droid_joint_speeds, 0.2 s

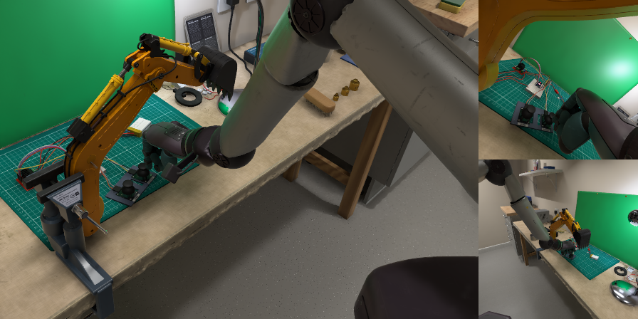R joints -43 72 -6 82 -17 -35 16, 553 449 52, 24 28 -93, 62 69 37, 0, tips 21 44 80, 17 48 124, 6 43 75, -10 40 66, -22 39 60. Torso joints 753. Camera -181 370 711, 75 -10 -65, -4 -99 11

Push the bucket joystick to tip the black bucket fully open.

[0.01, 0.02, 0.02, -0.11, -0.02, 0.09, 0.02, 1.00, 0.000, 0.000, 0.000, 0.000, 0.000, 0.000, 0.000, 0.000, 0.000, 0.000, 0.000, 0.000, 0.000, 0.000, 0.000, 0.000]
